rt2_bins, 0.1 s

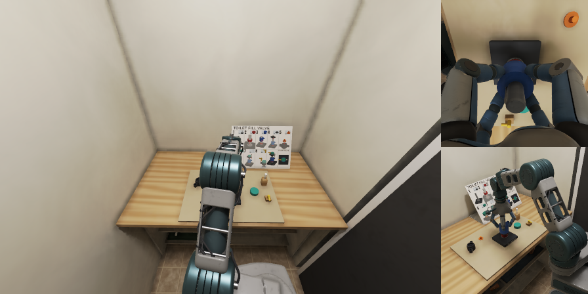R 524 -2 122, 0 -1 -100, 55 -83 1, 50, tips 0 -34 156, 36 0 157, 0 35 157, -33 0 157. Base. Camera 26 147 756, 79 -15 -60, -18 -98 0

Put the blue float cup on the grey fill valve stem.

0 128 128 124 128 128 128 199 128 128 128 128 128 128 128 128 128 128 128 128 128 128 128
